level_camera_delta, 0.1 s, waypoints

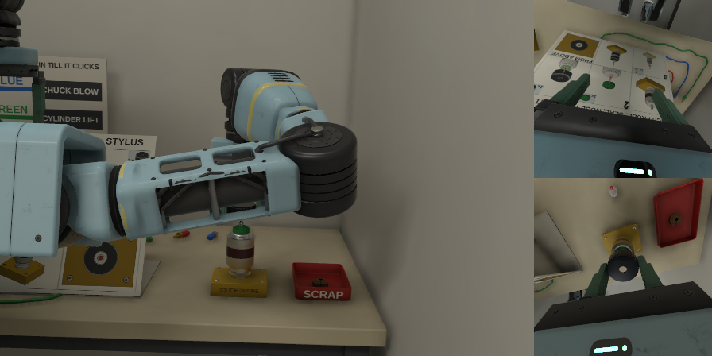R -36 235 964, 0 100 0, 100 0 -5, 50. L -444 93 944, 0 100 0, -100 0 0, 110. Base. Camera 1289, 1 18 98, 100 -4 0

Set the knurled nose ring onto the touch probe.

R499520501500501500490 L500500500 B500500500
